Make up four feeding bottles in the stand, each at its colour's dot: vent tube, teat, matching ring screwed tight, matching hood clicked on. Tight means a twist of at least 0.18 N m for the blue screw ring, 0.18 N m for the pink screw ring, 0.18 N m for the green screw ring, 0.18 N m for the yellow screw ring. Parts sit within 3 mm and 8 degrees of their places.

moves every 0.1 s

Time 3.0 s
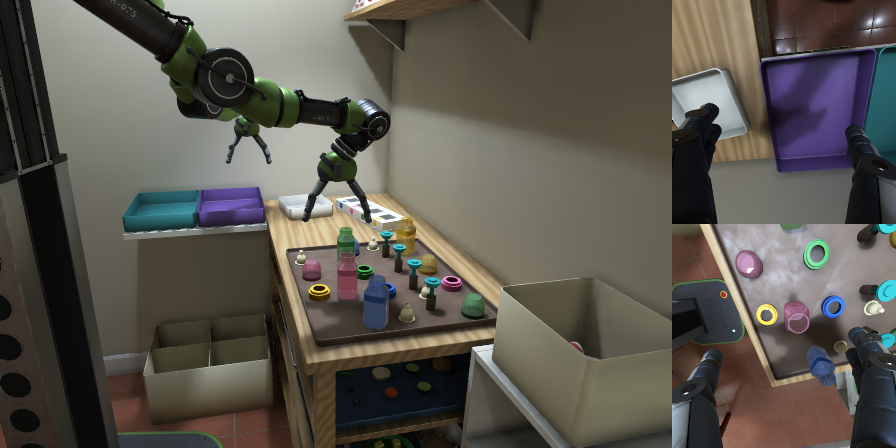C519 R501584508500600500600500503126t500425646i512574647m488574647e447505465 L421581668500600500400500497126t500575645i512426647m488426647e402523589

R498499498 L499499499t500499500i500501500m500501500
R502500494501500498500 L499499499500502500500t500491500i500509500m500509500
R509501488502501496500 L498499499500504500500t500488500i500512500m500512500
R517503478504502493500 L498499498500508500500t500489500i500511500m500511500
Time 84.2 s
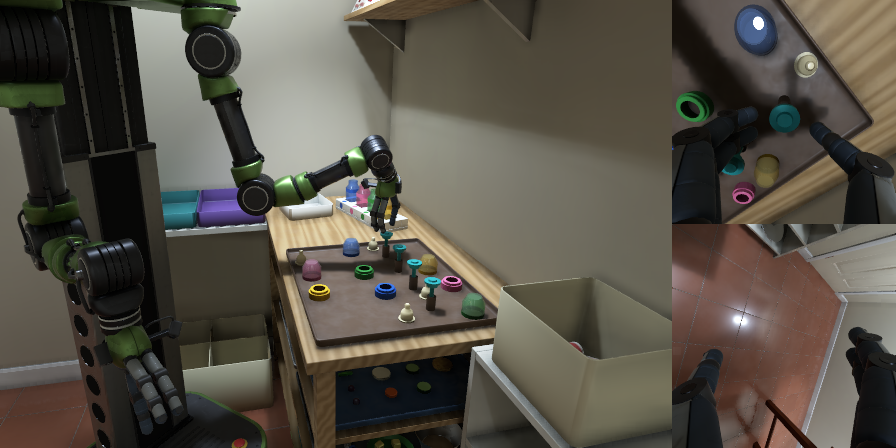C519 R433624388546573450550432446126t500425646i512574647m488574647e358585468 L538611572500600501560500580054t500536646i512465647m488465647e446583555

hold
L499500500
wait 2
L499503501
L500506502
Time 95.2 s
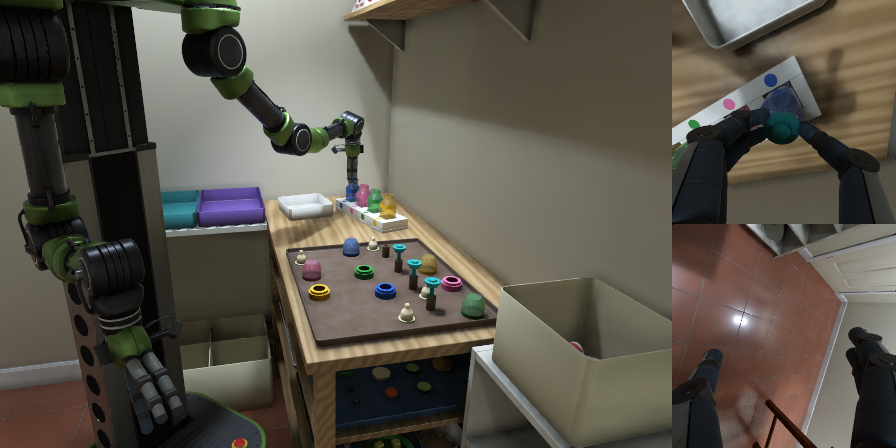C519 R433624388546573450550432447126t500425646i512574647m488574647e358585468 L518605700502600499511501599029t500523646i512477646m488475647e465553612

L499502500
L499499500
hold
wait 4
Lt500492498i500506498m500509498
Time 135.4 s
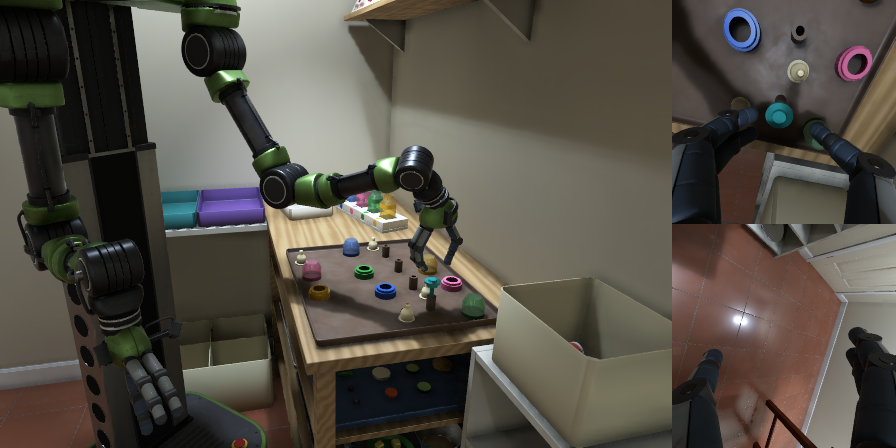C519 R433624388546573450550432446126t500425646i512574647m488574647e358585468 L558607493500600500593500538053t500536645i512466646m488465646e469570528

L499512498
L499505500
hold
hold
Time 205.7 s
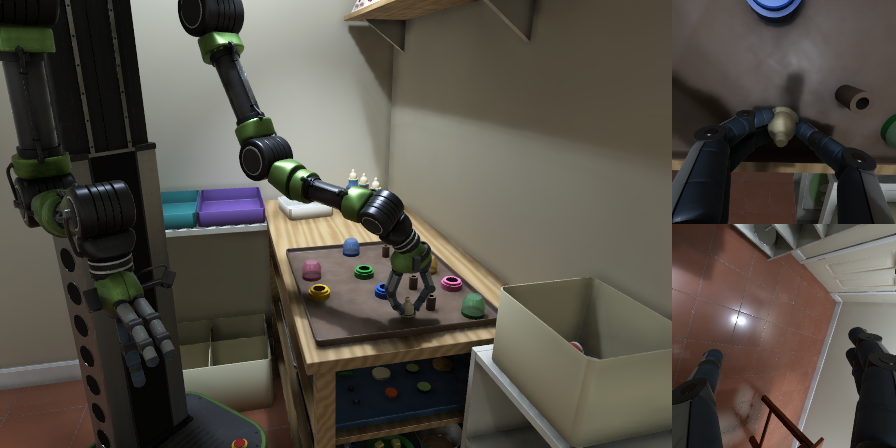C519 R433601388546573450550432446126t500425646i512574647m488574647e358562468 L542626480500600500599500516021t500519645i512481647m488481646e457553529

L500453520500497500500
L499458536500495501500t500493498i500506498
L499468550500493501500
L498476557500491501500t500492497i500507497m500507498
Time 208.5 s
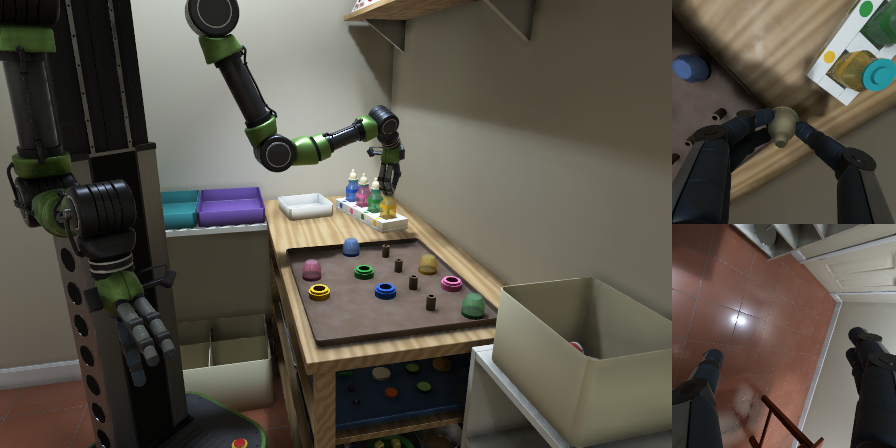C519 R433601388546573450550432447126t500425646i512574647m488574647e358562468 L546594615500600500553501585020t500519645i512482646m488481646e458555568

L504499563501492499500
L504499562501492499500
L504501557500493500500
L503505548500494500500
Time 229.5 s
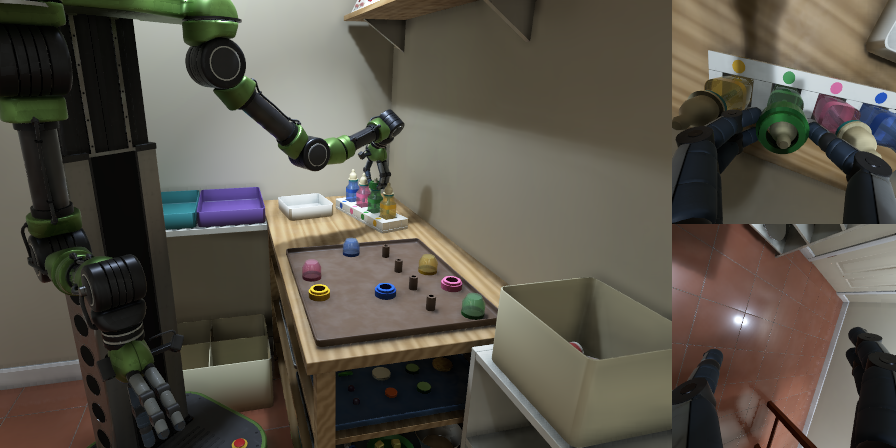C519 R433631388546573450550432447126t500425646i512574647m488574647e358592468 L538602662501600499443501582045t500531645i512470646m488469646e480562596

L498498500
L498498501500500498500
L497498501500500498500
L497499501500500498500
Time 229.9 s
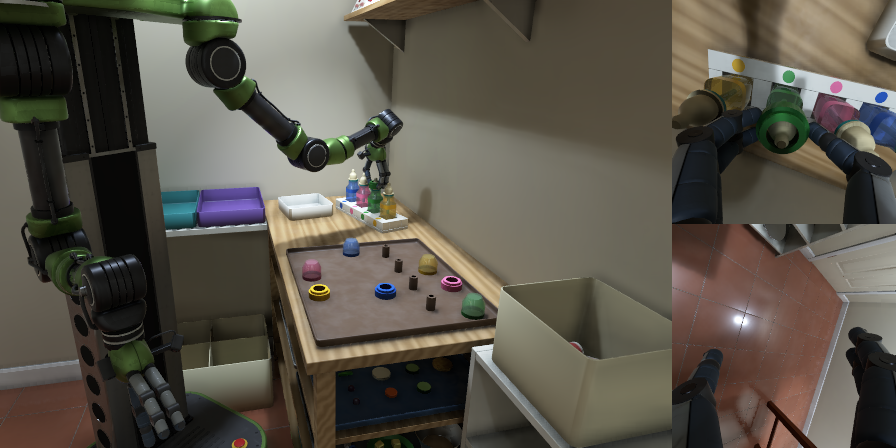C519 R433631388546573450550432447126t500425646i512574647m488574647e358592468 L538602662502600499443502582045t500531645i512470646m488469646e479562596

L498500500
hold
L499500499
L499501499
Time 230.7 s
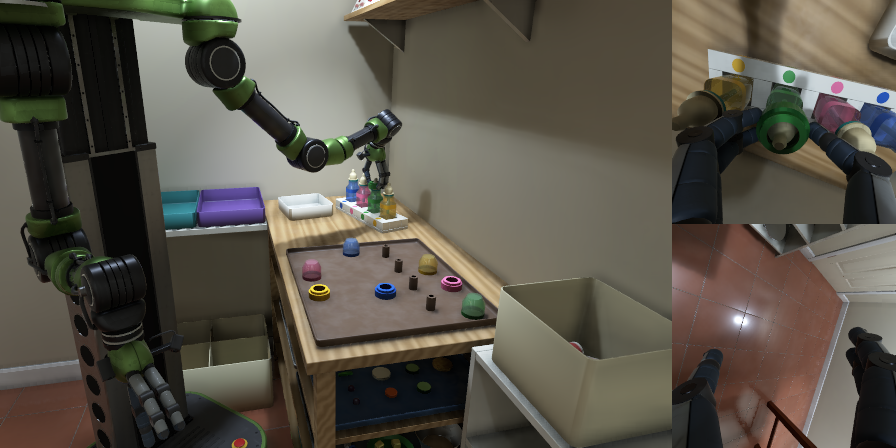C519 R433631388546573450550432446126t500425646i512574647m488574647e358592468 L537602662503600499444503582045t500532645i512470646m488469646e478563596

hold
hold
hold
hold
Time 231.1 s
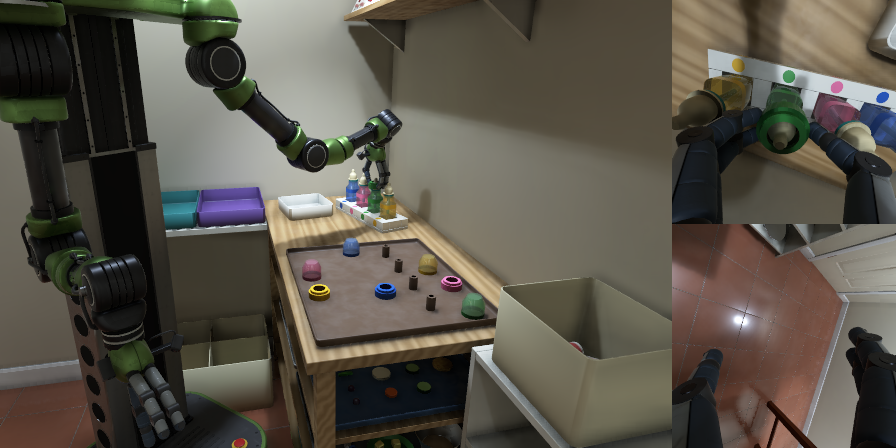C519 R433631388546573450550432447126t500425646i512574647m488574647e358592468 L537602662503600499444503582045t500532645i512470646m488469646e479562596

hold
L499500499
hold
L499501499
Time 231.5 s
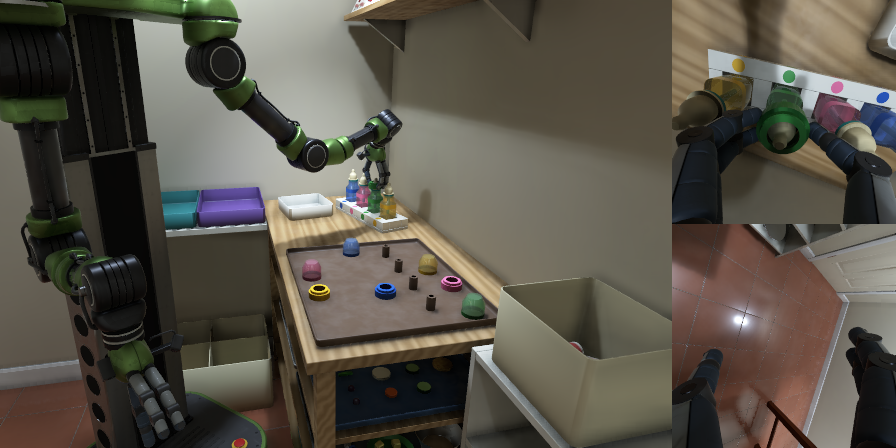C519 R433631388546573450550432447126t500425646i512574647m488574647e358592468 L537602662503600499444503582045t500532645i512470646m488469646e479563596

Lt500484497i500511498m500513497
L498501500
hold
L499500500
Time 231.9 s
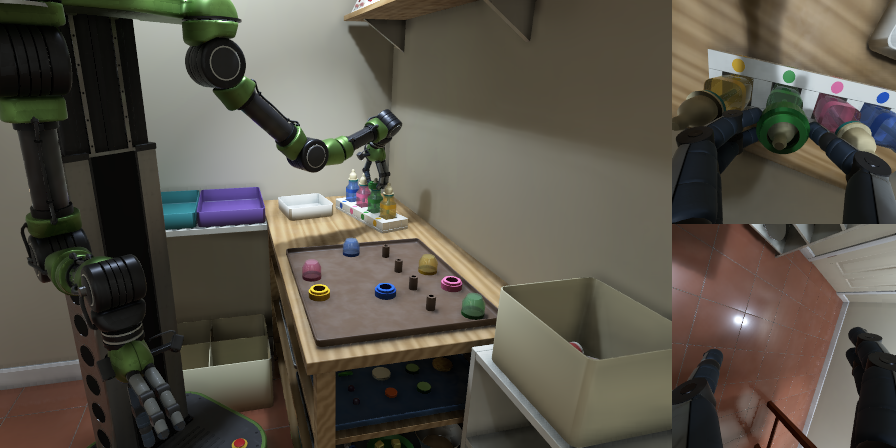C519 R433631388546573450550432447126t500425646i512574647m488574647e358592468 L537602662503600499444503582045t500532645i512470646m488469646e478563596

L499499499
hold
L498499499
L498498500
L498499501
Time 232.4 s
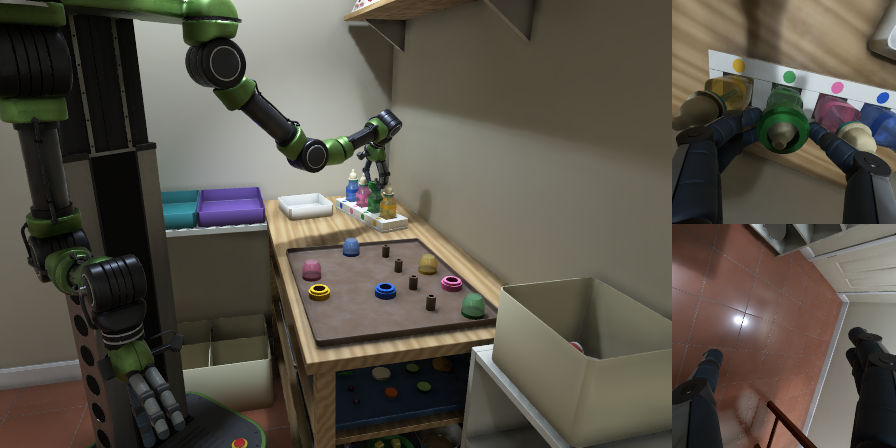C519 R433631388546573450550432447126t500425646i512574647m488574647e358592468 L537602662503600499444503582045t500532645i512470646m488469646e478563596

hold
L499500501
L499501500
hold
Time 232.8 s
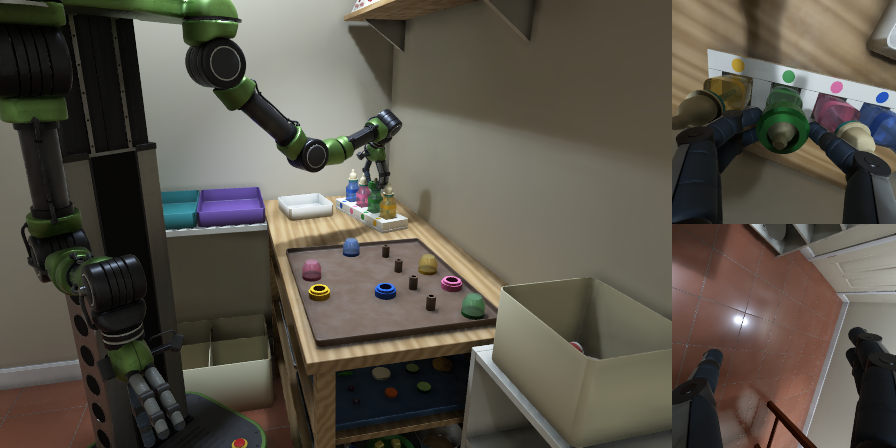C519 R433631388546573450550432447126t500425646i512574647m488574647e358592468 L537602662503600499444503582045t500532645i512470646m488469646e478562596

hold
L499501499
L499500499
L500499500
L501499499
L500498499
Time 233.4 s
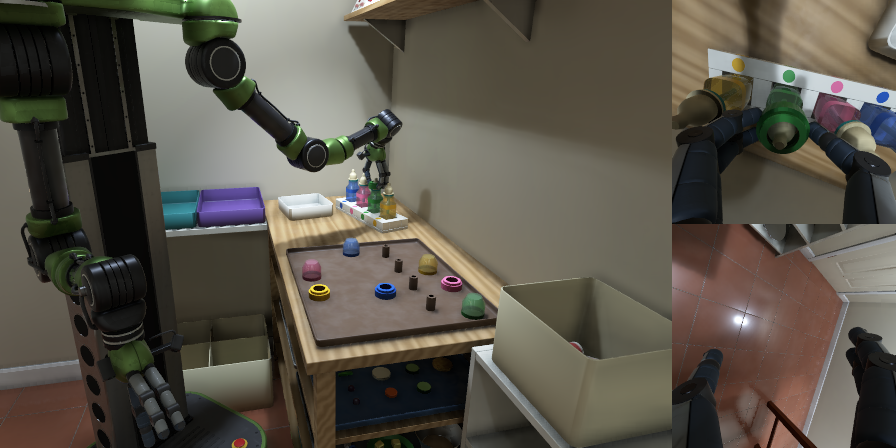C519 R433631388546573450550432447126t500425646i512574647m488574647e358592468 L538602662503600499443503582045t500532645i512470646m488469646e479562597

L499498497
L499499498
L499500499
L499501500
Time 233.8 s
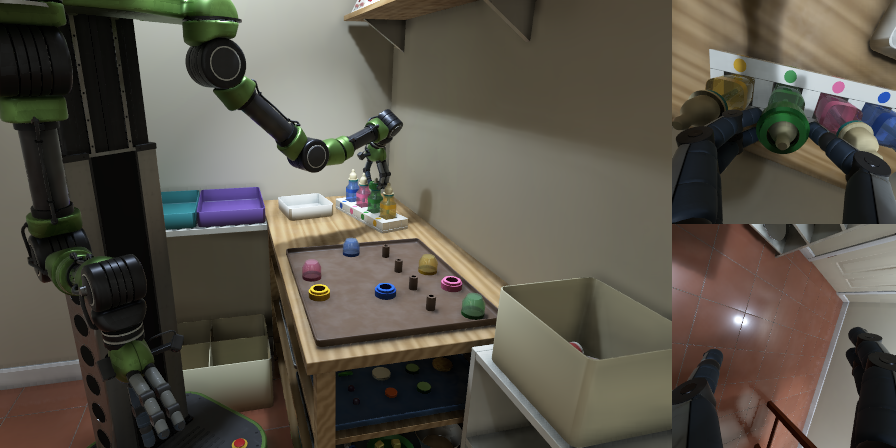C519 R433631388546573450550432447126t500425646i512574647m488574647e358592468 L538602662503600499444502582045t500532645i512470646m488469646e479563596

L499501500
L498502500
L498502500
L498503500
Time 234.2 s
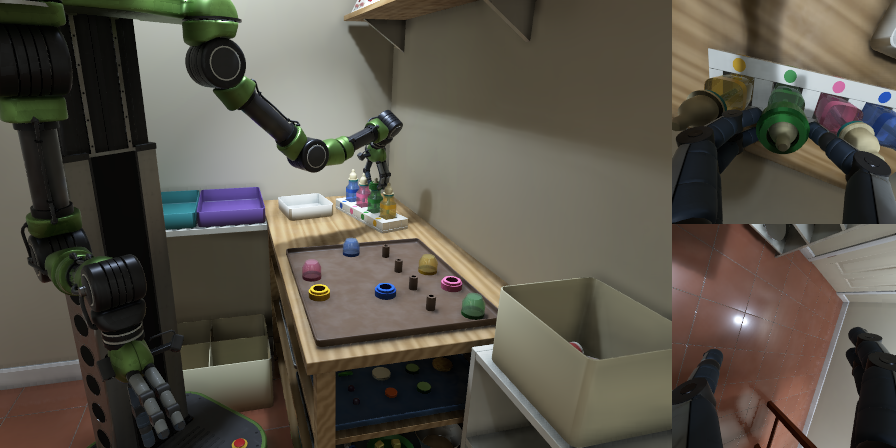C519 R433631388546573450550432447126t500425646i512574647m488574647e358592468 L538602662503600499444502582045t500531645i512470646m488469646e479563596

hold
L499503499
hold
L499502499500500501500
L498502499501500501500
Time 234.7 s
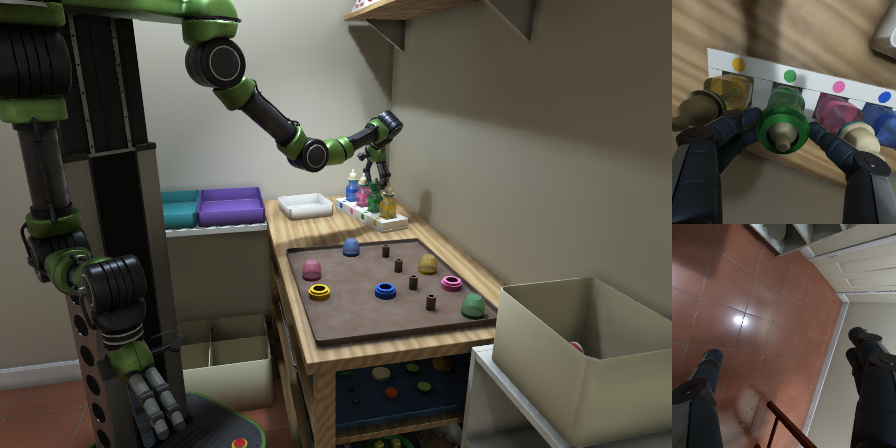C519 R433631388546573450550432446126t500425646i512574647m488574647e358592468 L538602662503600500443502582045t500531645i512470646m488469646e479562596

L498502499501500501500
L499500499501500501500
L498500499
hold
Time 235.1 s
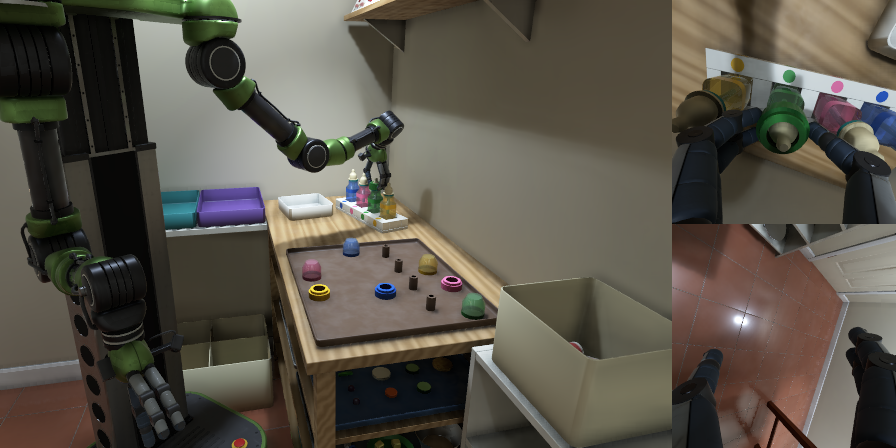C519 R433631388546573450550432447126t500425646i512574647m488574647e358592468 L538602662502600501443500582045t500531645i512470646m488469646e479563596

L497499501
hold
L498498501
L500497500
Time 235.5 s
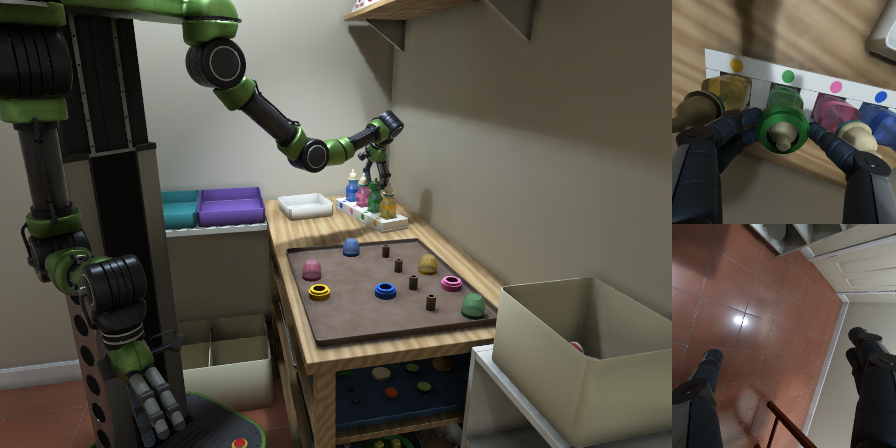C519 R433631388546573450550432447126t500425646i512574647m488574647e358592468 L538602662502600501443500582045t500531645i512470646m488469646e479563596

L501498500
L500500500
L499501500
L499502500
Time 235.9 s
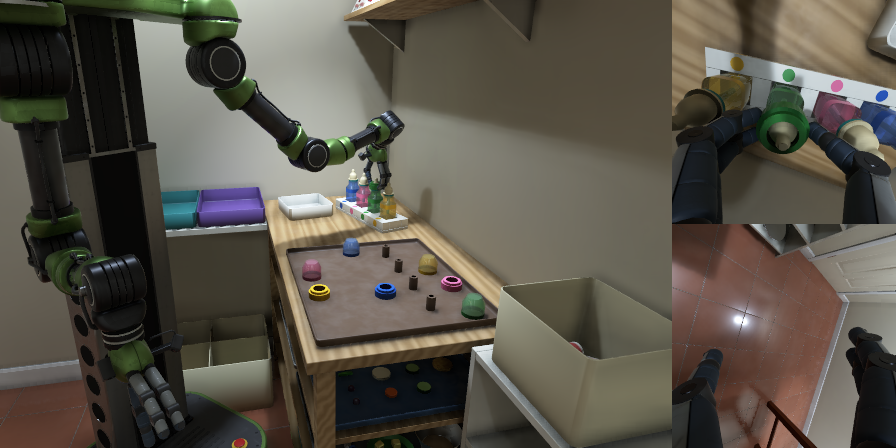C519 R433631388546573450550432447126t500425646i512574647m488574647e358592468 L538602662502600501443500582045t500531645i512470646m488469646e479562596

hold
L499502499
L498502499
L498501499
L499500498
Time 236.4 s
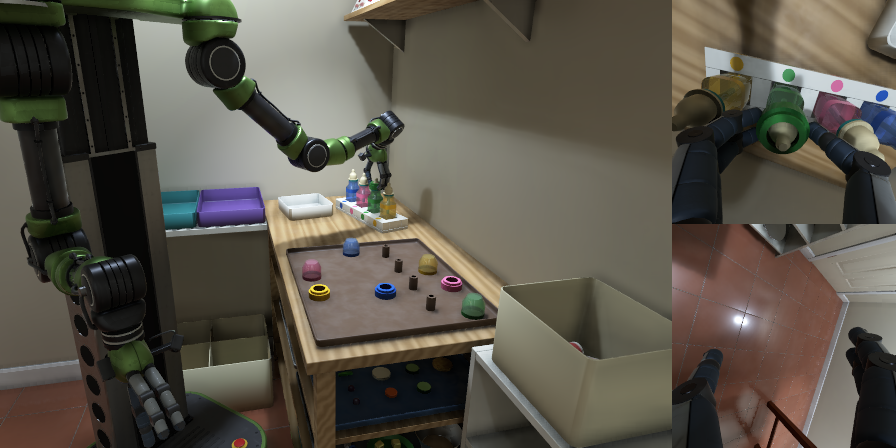C519 R433631388546573450550432447126t500425646i512574647m488574647e358592468 L538602662502600501443500582045t500531645i512470646m488469646e479562596

L499500497
L498499497
L497499497
L497499498
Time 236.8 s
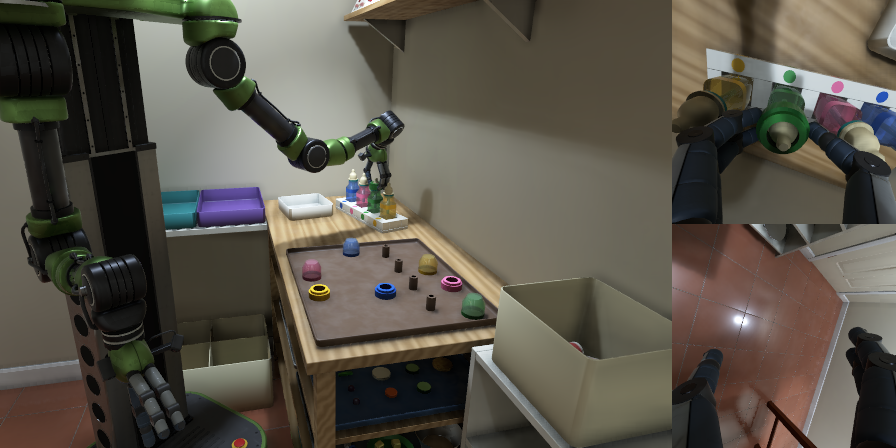C519 R433631388546573450550432447126t500425646i512574647m488574647e358592468 L538602662502600501443500582045t500531645i512470646m488469646e479563595

L496498499
L497498500
L498499501
L500500501
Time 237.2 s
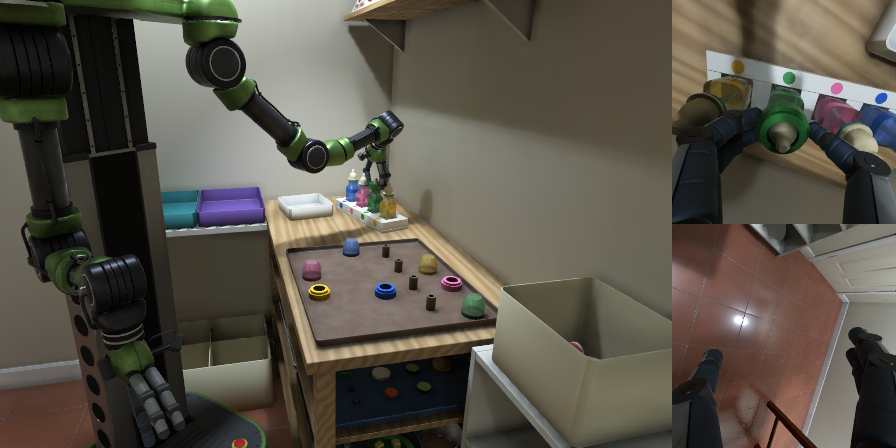C519 R433631388546573450550432447126t500425646i512574647m488574647e358592468 L538602661502600501443500582045t500531645i512470646m488469646e479563595

L500501501
L499502500
hold
hold
hold
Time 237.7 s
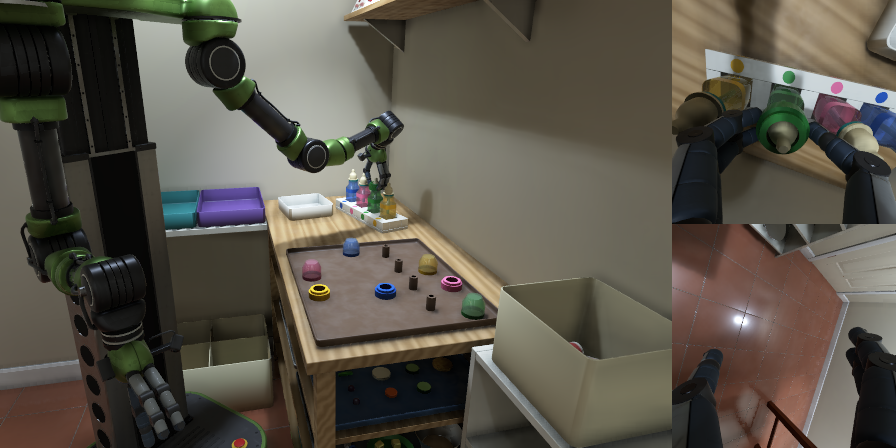C519 R433631388546573450550432446126t500425646i512574647m488574647e358592468 L538603662502600502443500582045t500531645i512470646m488469646e479563595

L498500500
L498499501
L498500501
L499501500
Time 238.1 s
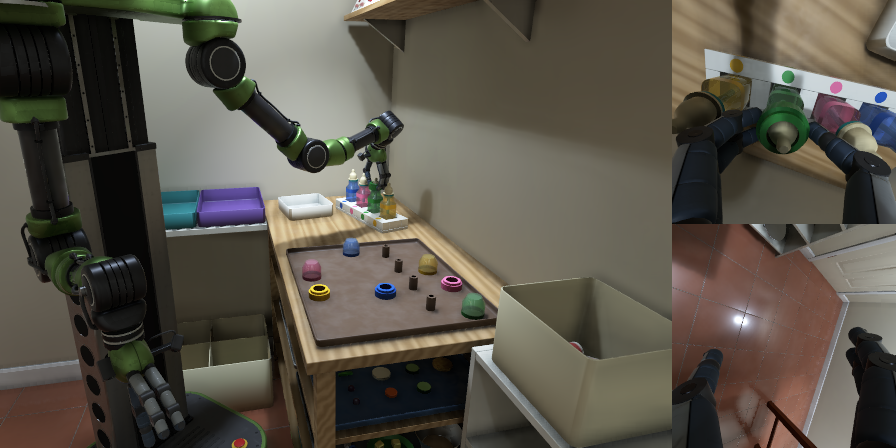C519 R433631388546573450550432447126t500425646i512574647m488574647e358592468 L538603662502600501443500582045t500531645i512470646m488469646e479563596

hold
L499502499
L498502500
L498501501
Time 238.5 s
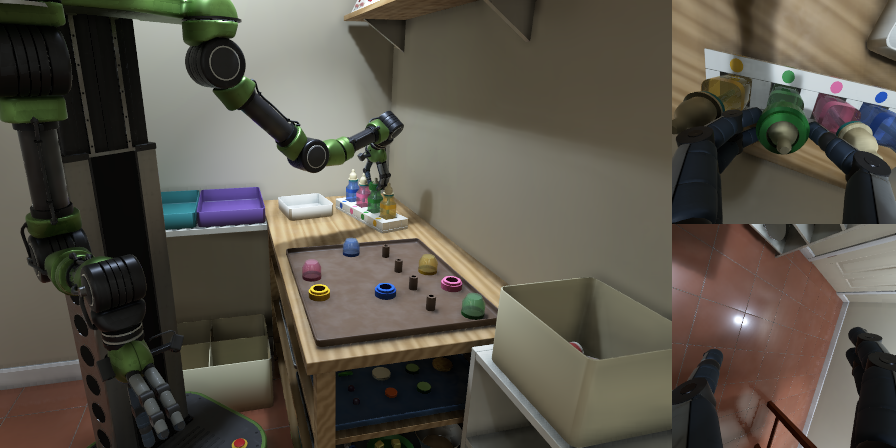C519 R433631388546573450550432446126t500425646i512574647m488574647e358592468 L538603662502600502443500582045t500531645i512470646m488469646e479563596

L499500501
L499501500
hold
hold
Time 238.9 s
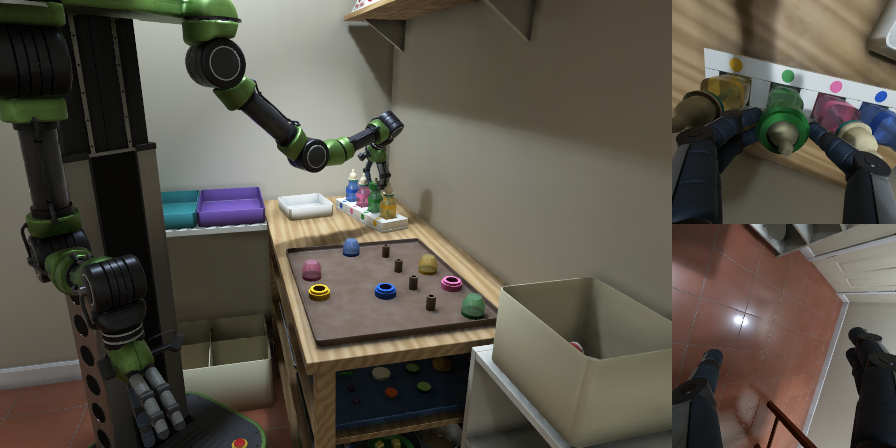C519 R433631388546573450550432447126t500425646i512574647m488574647e358592468 L538603662502600502443500582045t500531645i512470646m488469646e479563596

L499502499
hold
L499500500
hold
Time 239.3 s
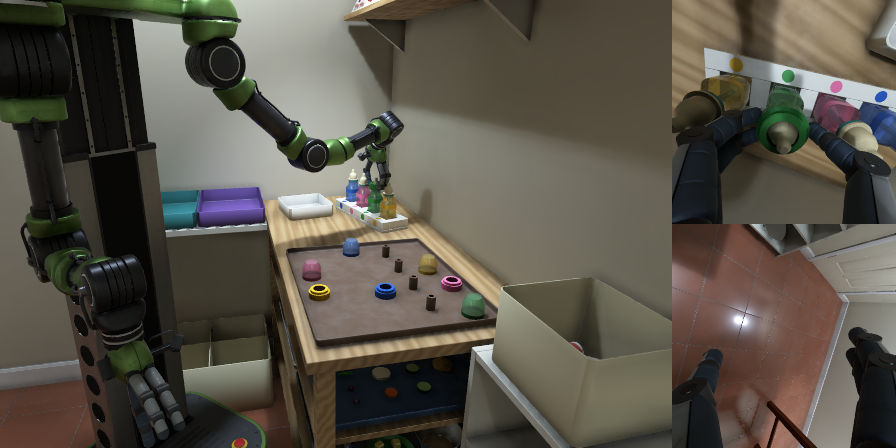C519 R433631388546573450550432446126t500425646i512574647m488574647e358592468 L538603662502600502443500582045t500531645i512470646m488469646e479562596

hold
L498501500
hold
L498502500
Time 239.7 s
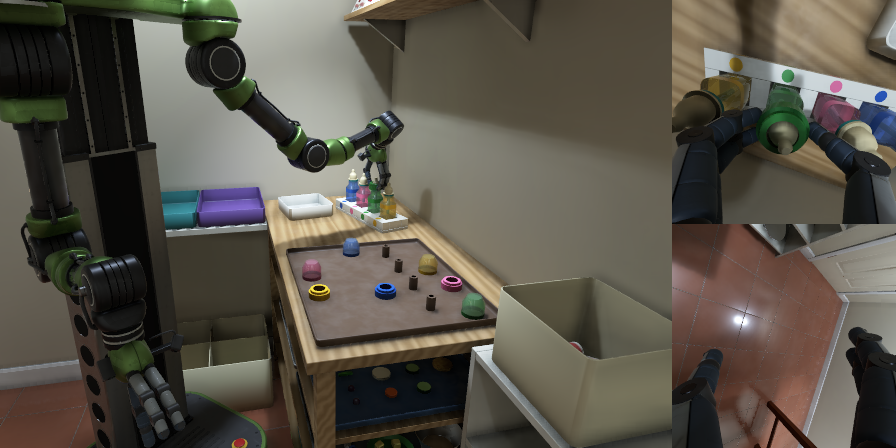C519 R433631388546573450550432447126t500425646i512574647m488574647e358592468 L538603662502600502443500582045t500531645i512470646m488469646e479562596

hold
L500501500t500484496m500513498
L501500500
hold
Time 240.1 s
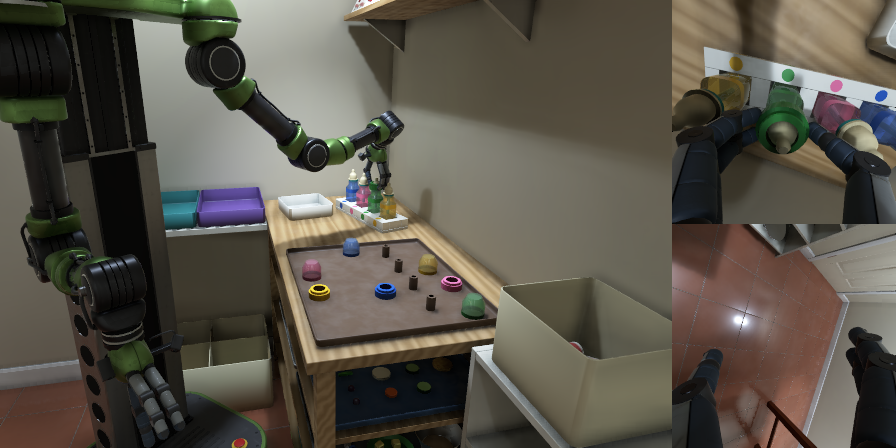C519 R433631388546573450550432447126t500425646i512574647m488574647e358592468 L538602662502600502443500582045t500531645i512469646m488468646e479562596

L500498499
L499499498
L499499497
L499498497
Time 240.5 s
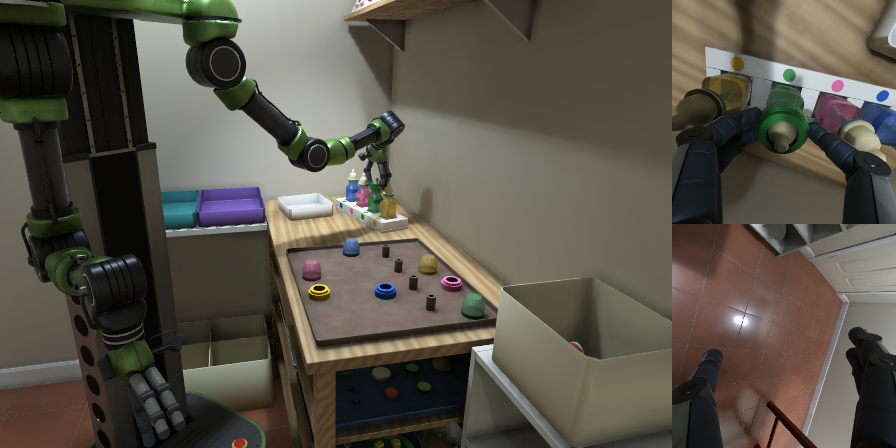C519 R433631388546573450550432447126t500425646i512574647m488574647e358592468 L538603662502600501443500582045t500531645i512469646m488468646e479562596

hold
L498499500
L498501501
L498502501
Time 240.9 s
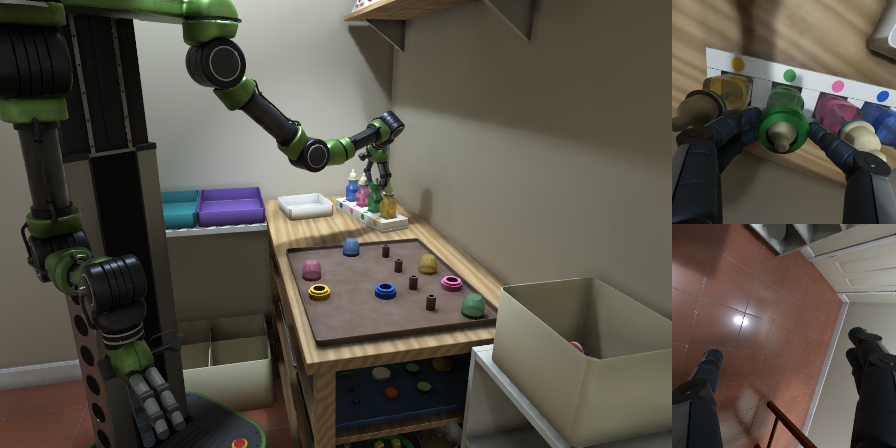C519 R433631388546573450550432447126t500425646i512574647m488574647e358592468 L538603662502600501443500582045t500531645i512469646m488468646e479562596

L499502500
L499502500
L498502499
L498502499
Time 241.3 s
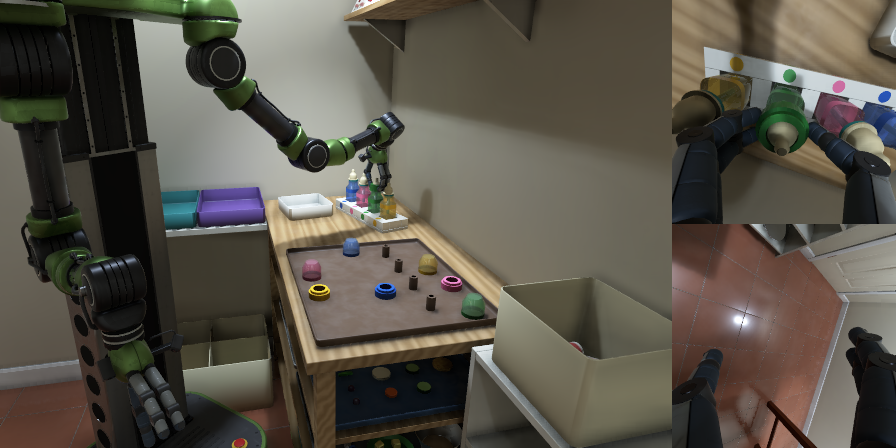C519 R433631388546573450550432447126t500425646i512574647m488574647e358592468 L538604662502600501443500582045t500531645i512469646m488468647e479562596

L498502500
L499502500
L499503500501500500500
hold
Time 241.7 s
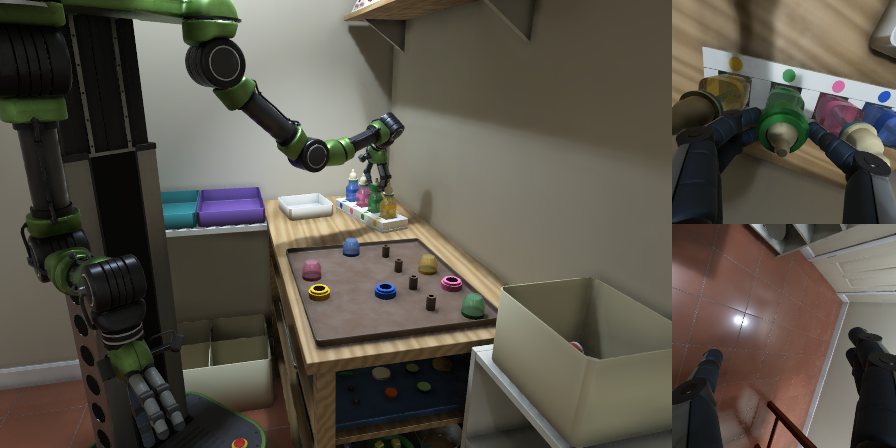C519 R433631388546573450550432446126t500425646i512574647m488574647e358592468 L538604662502600502443500582045t500531645i512469646m488468647e479562596

L499503499501500501500
L499502499
L499501499501500501500
L499501499501500501500
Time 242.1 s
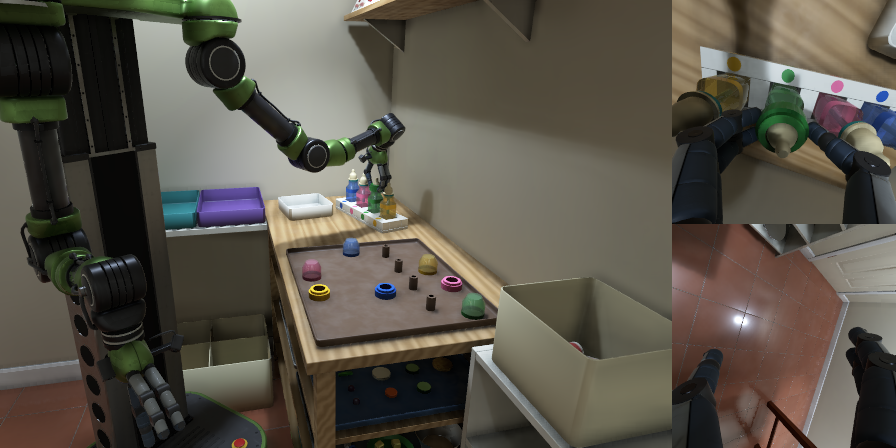C519 R433631388546573450550432447126t500425646i512574647m488574647e358592468 L538604662500600503443498582045t500531645i512469646m488468647e480562595

L499502499501500502500
L499499500500500499500
L499499500499500499500
hold
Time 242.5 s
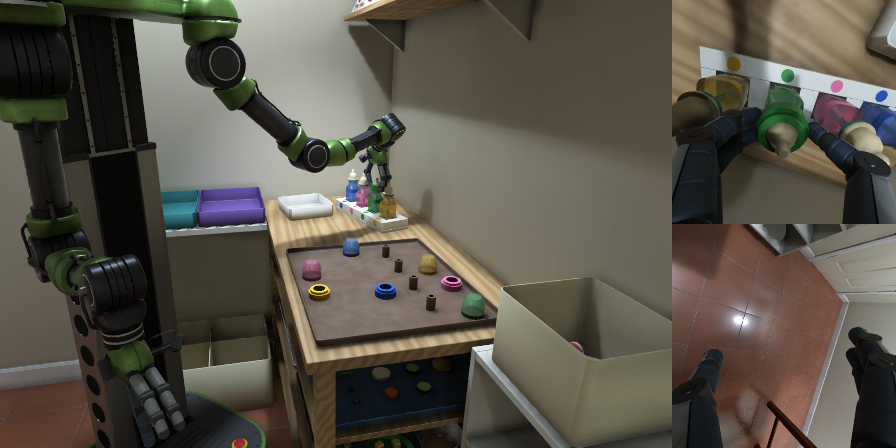C519 R433631388546573450550432447126t500425646i512574647m488574647e358592468 L538604662500600503443497582045t500531645i512469646m488468647e480562595

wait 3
L499499500
hold
L498499500
L497499500
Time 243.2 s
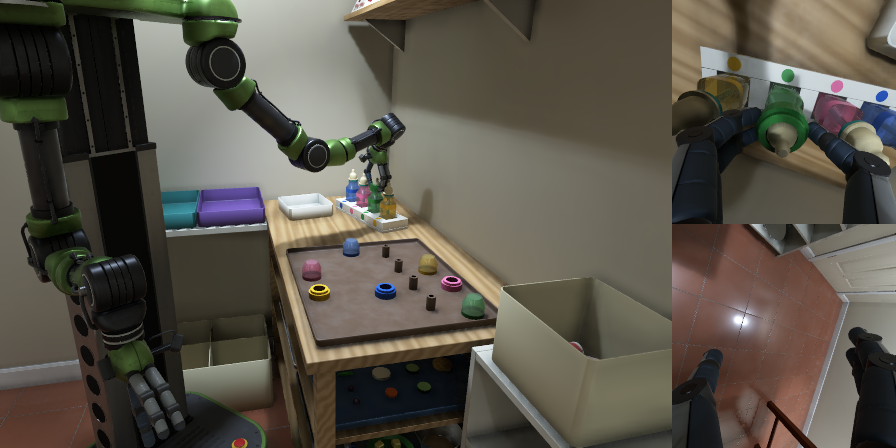C519 R433631388546573450550432447126t500425646i512574647m488574647e358592468 L538604662500600503444498582045t500531645i512469646m488468647e480562595

L496499499
hold
L497499499500500499500
L498500500500500498500
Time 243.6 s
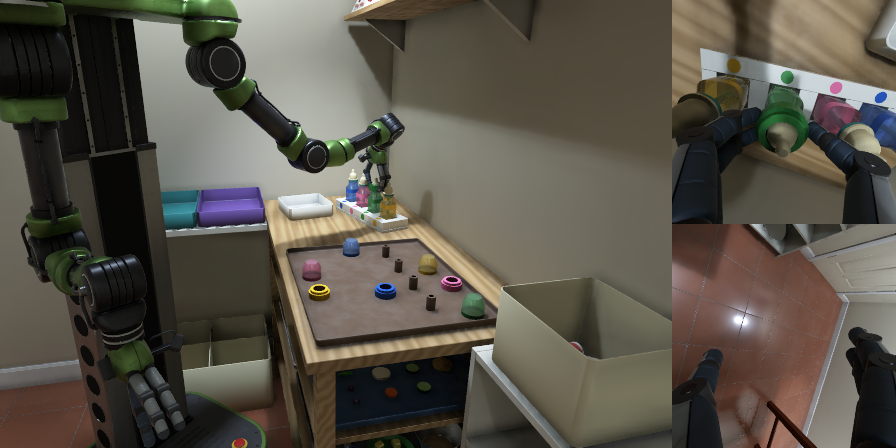C519 R433631388546573450550432447126t500425646i512574647m488574647e358592468 L538604662501600503443498582045t500531645i512469646m488468647e479563595

hold
L498501500500500498500
L498501500499500498500
L498502500499500497500
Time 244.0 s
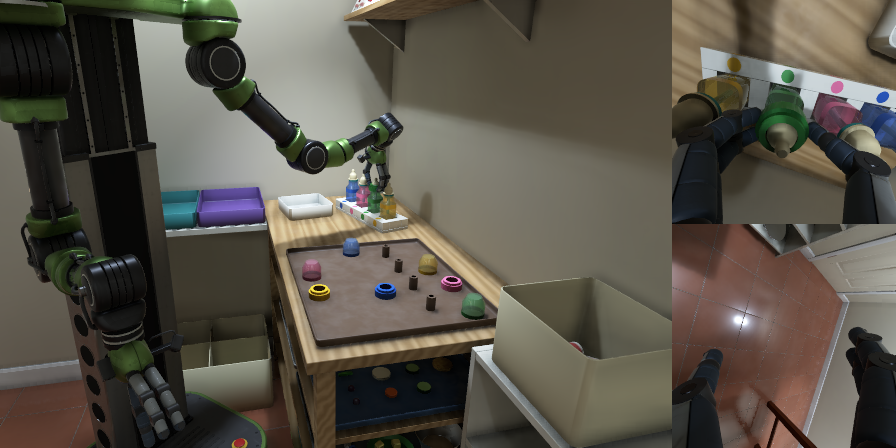C519 R433631388546573450550432446126t500425646i512574647m488574647e358592468 L538604662503600503443499582045t500531645i512469646m488468647e478564595

hold
L498503500
L499501500
hold
L499501499
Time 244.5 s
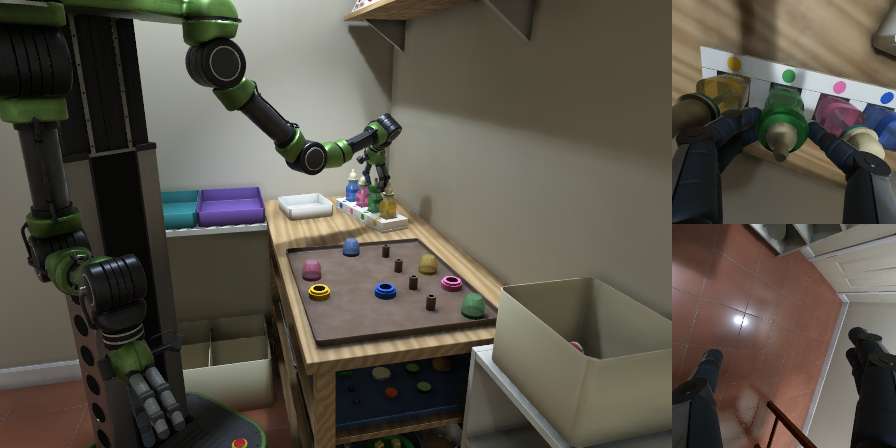C519 R433631388546573450550432447126t500425646i512574647m488574647e358592468 L538605662504600502443501582045t500531645i512469646m488468647e477564595

hold
L499502499
L499499500
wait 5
L498499499500502500500
L498500499500508500500
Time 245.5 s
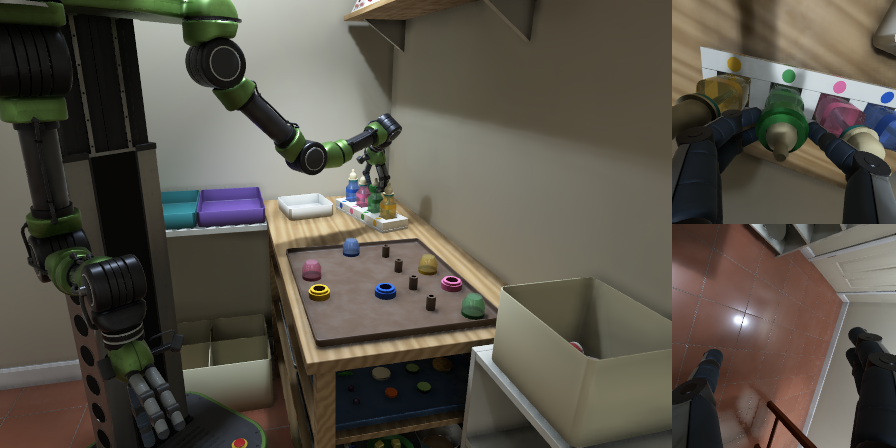C519 R433631388546573450550432447126t500425646i512574647m488574647e358592468 L538605662504600502444501583045t500531645i512469646m488468647e477564595

L499500500500514499500
L499501500500519499500
L499500500500521500500
L499500500500522500500
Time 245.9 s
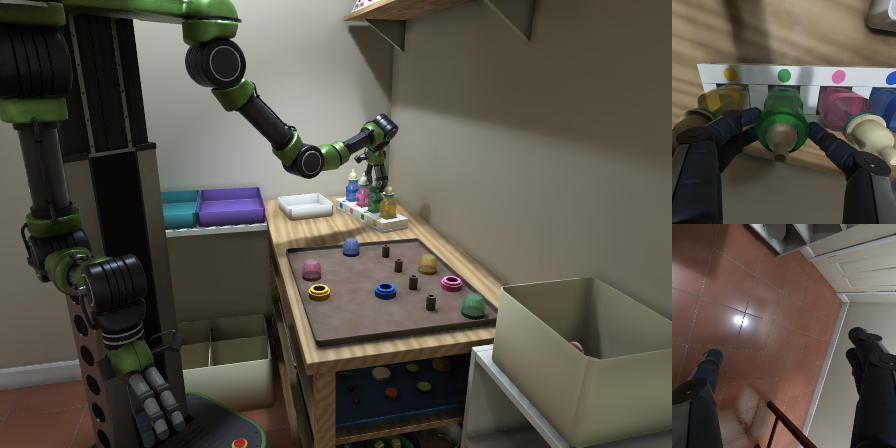C519 R433631388546573450550432447126t500425646i512574647m488574647e358592468 L538605662505600501463501593045t500531645i512469646m488468647e475567594

L499501500500523500500
L499501500501523500500
L499501500501523500500
L499500499500522500500
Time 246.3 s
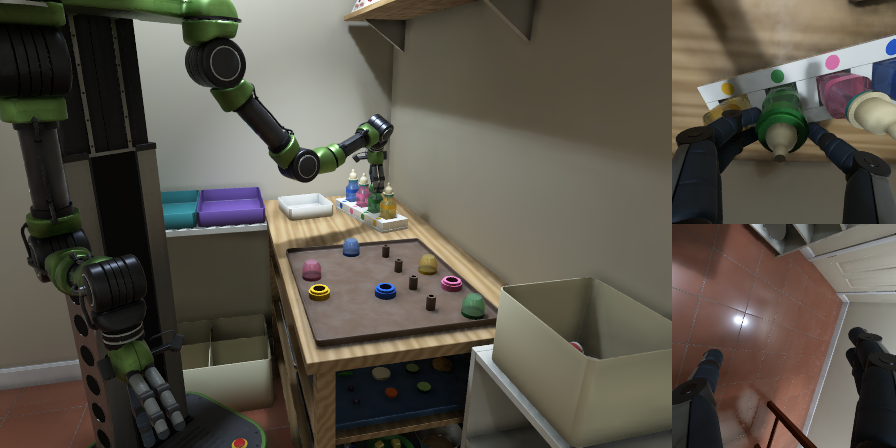C519 R433631388546573450550432446126t500425646i512574647m488574647e358592468 L538605662505600500488501599045t500531645i512469646m488468647e472569593

L499500500500522500500
L499501500500522499500
L498501500500522499500
L498501500500522499500
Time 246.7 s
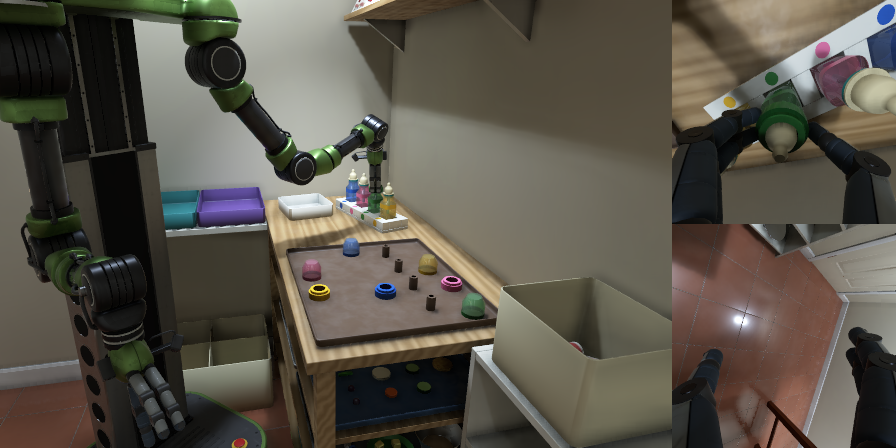C519 R433631388546573450550432447126t500425646i512574647m488574647e358592468 L538605662505600499513501599045t500531645i512469646m488468647e469572592

L499501499500522500500
L499500499500523500500
L499501499500523500500
L499501500500523500500
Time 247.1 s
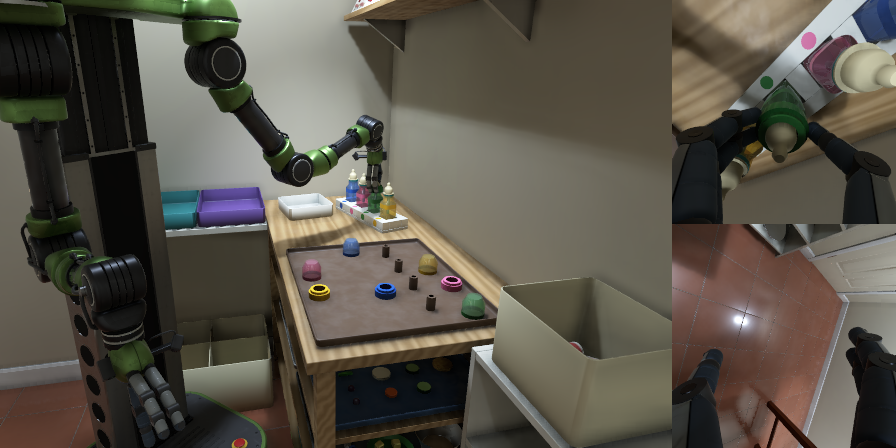C519 R433631388546573450550432447126t500425646i512574647m488574647e358592468 L538605662504600498538501592045t500531645i512469646m488468647e467573592

L499501500500521500500
L499501500500514499500
hold
Lm500515496
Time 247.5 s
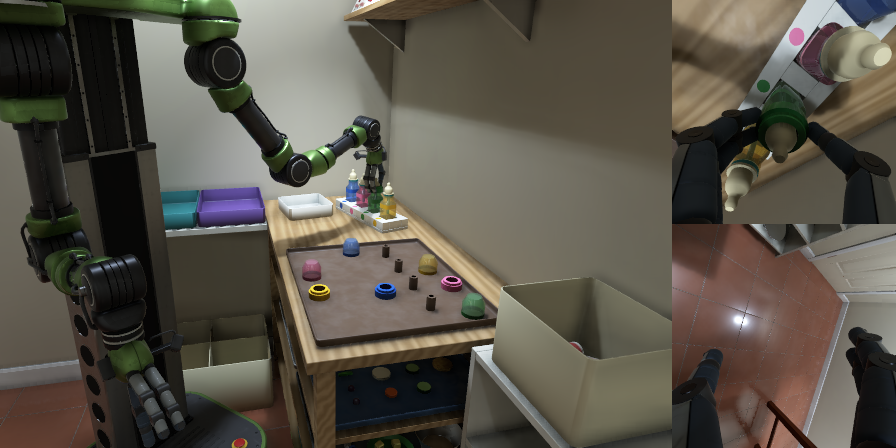C519 R433631388546573450550432447126t500425646i512574647m488574647e358592468 L538605663504600497552501586045t500531645i512469646m488468647e466573593

L499500499500501500500
hold
Li500512498m500514497
Lt500488498i500508499m500511498
Lt500500502i500498502m500497503
Lt500525505i500480504m500476504
Lt500538502i500464502m500467502
